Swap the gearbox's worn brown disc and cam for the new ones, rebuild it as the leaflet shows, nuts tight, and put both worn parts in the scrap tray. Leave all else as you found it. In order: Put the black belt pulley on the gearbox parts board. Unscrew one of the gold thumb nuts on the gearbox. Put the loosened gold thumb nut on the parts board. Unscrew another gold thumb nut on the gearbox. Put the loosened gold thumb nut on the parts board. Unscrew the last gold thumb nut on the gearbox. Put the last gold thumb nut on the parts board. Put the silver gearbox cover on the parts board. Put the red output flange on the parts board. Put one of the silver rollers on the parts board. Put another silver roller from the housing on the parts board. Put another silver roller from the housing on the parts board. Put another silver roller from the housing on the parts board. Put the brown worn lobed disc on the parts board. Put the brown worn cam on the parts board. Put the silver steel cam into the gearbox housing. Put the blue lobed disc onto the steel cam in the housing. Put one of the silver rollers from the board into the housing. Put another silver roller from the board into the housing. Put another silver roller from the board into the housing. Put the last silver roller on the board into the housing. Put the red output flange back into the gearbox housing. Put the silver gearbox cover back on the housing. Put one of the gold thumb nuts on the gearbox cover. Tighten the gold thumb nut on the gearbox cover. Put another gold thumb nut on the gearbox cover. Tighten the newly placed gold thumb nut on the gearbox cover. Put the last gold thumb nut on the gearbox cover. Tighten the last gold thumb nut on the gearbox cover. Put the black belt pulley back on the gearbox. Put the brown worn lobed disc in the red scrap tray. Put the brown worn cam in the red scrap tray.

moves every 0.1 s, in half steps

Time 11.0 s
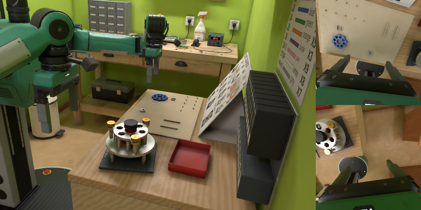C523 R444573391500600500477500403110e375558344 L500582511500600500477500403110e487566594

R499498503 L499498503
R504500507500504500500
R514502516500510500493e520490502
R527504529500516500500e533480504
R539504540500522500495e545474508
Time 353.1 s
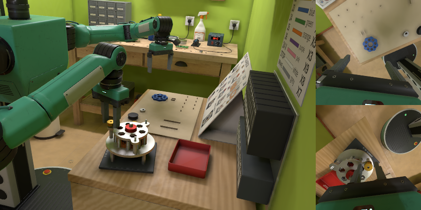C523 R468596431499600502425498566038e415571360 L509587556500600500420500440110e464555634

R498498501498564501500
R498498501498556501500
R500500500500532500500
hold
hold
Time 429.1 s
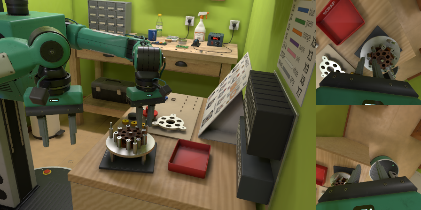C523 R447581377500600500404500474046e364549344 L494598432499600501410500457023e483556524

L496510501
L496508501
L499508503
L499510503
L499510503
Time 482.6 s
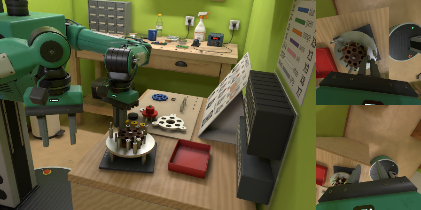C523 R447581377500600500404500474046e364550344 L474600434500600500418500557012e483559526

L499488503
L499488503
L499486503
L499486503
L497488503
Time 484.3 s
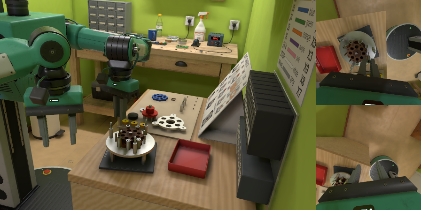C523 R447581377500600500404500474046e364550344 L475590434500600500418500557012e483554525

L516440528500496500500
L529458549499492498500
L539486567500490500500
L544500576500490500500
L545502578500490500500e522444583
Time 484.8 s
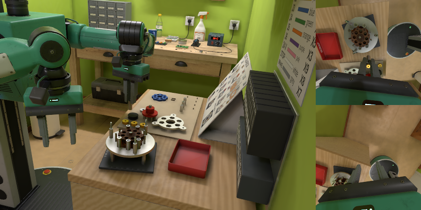C523 R447581377500600500404500474046e364550344 L482582445500600500415500552012e488552537

L545502578502490499500e517428589
L548498579500490500500
L545504578501490502500
L549502576500490500500
L546502575500490500500e504502568
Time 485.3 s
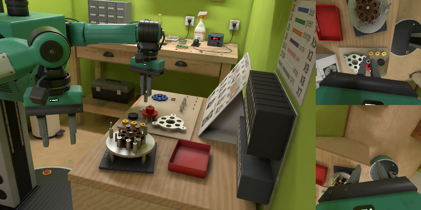C523 R447580377500600500404500474046e364550344 L495584467500600500410500543012e491544559

L544502576500490500500
L542502576500490500500
L544502576500488500500
L546502575500488500500
L546502575502490499500e494500557
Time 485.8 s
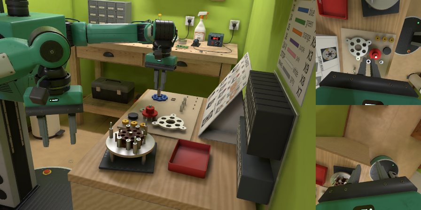C523 R447580377500600500404500474046e364550344 L508585486500600499406500534012e491546577

Re504498501 L544502576502490499500
L544500576500490500500
L545504578500490500500e489506554
Re504500501 L547500577500490500500
L545504578500490500500
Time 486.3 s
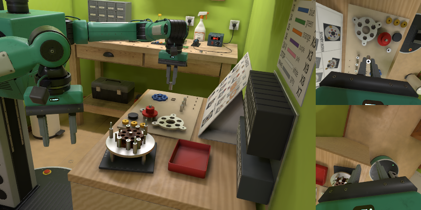C523 R447580377500600500404500474046e363549344 L520585506500600500403500525012e488547592

L544506576500490500500
L546498573499490498500
L544502576499490498500
L545506578500490500500
L544514576502492499500
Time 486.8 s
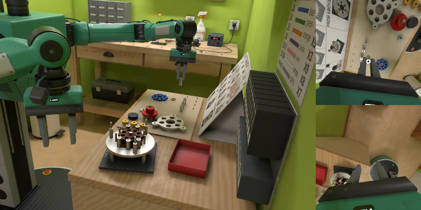C523 R447580377500600500404500474046e363550344 L533587526500600499401500517012e484549604

L539526573
L534536571500498500500
L530544570
L528546564
L519550544
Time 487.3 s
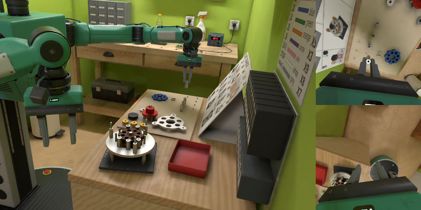C523 R447580377500600500404500474046e363550344 L542597544500600500401500514012e480554612

L508552525
L501544508
L499528503
L498512501
hold
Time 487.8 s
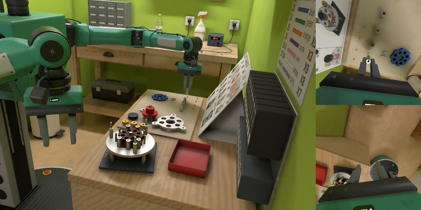C523 R447580377500600500404500474046e364550344 L544607547500600500401500514012e479558614

hold
L498498501
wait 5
L498504501
L500510500
L500512500
L499510498
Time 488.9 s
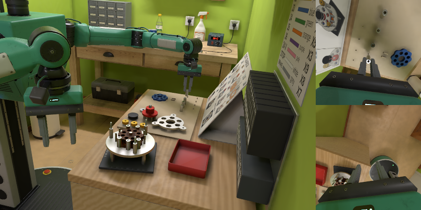C523 R447580377500600500404500474046e364550344 L544609547500600500401500514012e479559614

L499510498
L500510500
L500510500
L498510501
hold
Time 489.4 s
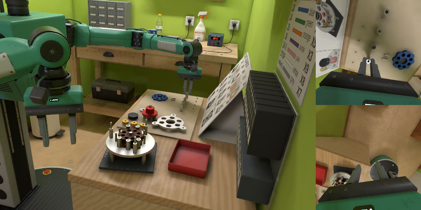C523 R447580377500600500404500474046e364550344 L544612546500600500401500514012e479561613

hold
hold
L498500501
L498502501
L498504501
L499504503
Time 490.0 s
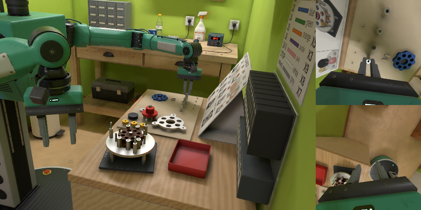C523 R447580377500600500404500474046e364550344 L544613546500600500401500514012e479561613

L499506503
L498506501e504478499
L500506500
L500502500
L498504501
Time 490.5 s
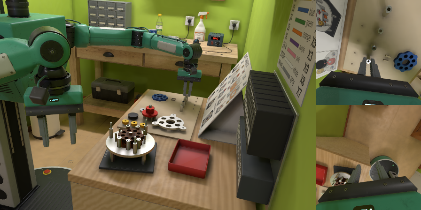C523 R447580377500600500404500474046e364551344 L544615547500600500401500514012e479559613

L498506501
L498498501
hold
hold
hold
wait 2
